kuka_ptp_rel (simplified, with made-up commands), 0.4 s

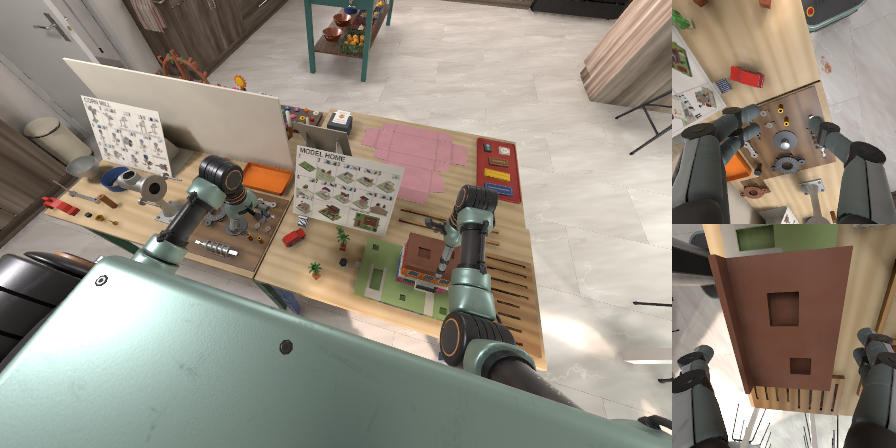R joints 23 -5 76 -5 -106 1, 509 -198 193, -13 0 -99, 99 0 -13, 126, tips 0 -86 139, 12 84 140, -12 84 140. L joints -3 36 110 37 -101 -13, 405 381 243, 2 0 -100, -91 41 -2, 54, tips 0 36 146, 12 -34 147, -12 -35 147. Torso joints 941. Base. Camera 118 21 888, 49 15 -86, 30 -96 0

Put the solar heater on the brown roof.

R: PTP_REL {A1 -4.17, A2 2.26, A3 14.25, A4 1.81, A5 -3.68, A6 -3.23}
L: PTP_REL {A1 0.05, A2 0.07, A3 -0.01, A4 0.12, A5 -0.08, A6 -0.07}
L: GRIP(54.0)
